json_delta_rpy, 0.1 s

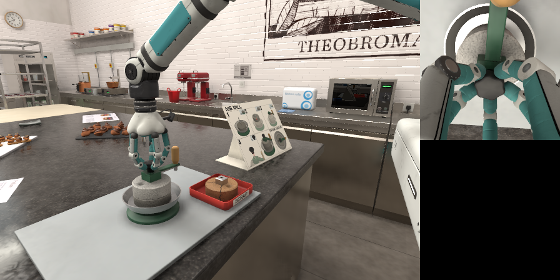R 718 -3 162, 0 -1 -100, -56 83 0, 29, tips 0 -22 146, 21 -7 146, 14 18 146, -13 19 146, -21 -7 146. Camera 229 457 411, 51 -82 -27, -85 -53 -1

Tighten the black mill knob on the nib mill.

{"arm": {"rotation": {"roll": 0.0, "pitch": 0.0, "yaw": -3.8}, "grip": 0.09}}
